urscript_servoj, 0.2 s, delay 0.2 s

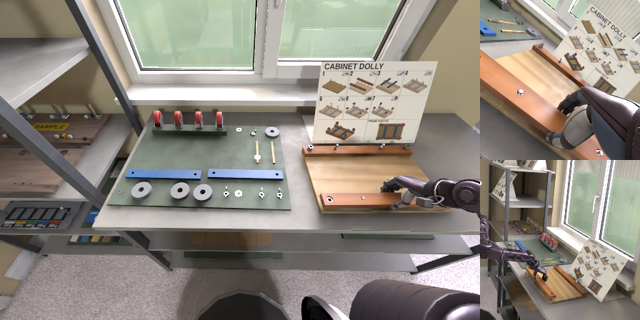R joints 106 120 -120 105 82 -40 3, 288 -518 56, 1 10 -100, 97 -25 -1, 34, tips 12 15 104, 17 62 105, 3 62 106, -11 63 102, -23 69 92. Torso joints 579. Base. Head -15 49. Camera 125 -24 557, 64 -17 -75, -26 -97 0
servoj([1.8509, 2.0873, -2.0934, 1.8266, 1.4319, -0.7059, 0.0476])
rq_move(146)
set_thumb([0.012, 0.015, 0.104])
set_index([0.017, 0.062, 0.105])
set_middle([0.003, 0.062, 0.106])
set_ring([-0.011, 0.063, 0.102])
set_little([-0.023, 0.069, 0.092])
set_torso([0.579])
set_base([0.000, 0.000, 0.0000])
set_head([-0.2614, 0.8539])

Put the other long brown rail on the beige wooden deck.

servoj([1.8548, 2.0785, -2.1336, 1.8112, 1.4266, -0.6686, 0.0451])
rq_move(193)
set_thumb([0.015, 0.042, 0.097])
set_index([0.017, 0.047, 0.102])
set_middle([0.003, 0.054, 0.103])
set_ring([-0.010, 0.059, 0.101])
set_little([-0.023, 0.068, 0.092])
set_head([-0.2593, 0.8542])
